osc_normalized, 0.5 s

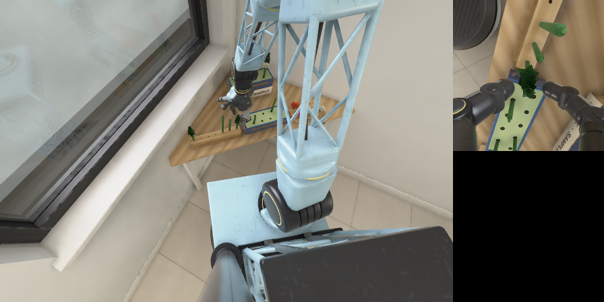R 517 52 945, 3 1 -100, 90 43 4, 36, tips 0 -30 176, 30 124 157, 0 29 178, -30 120 162. Camera 1 194 1666, 42 -7 -90, -16 -99 0

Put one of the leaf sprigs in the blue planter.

[0.000, -0.002, -0.023, 0.000, 0.000, 0.000, 0.72, 0.000, 0.032, -0.001, 0.000, 0.000, 0.000, 0.000, -0.032, 0.000, 0.000, 0.000, 0.000]
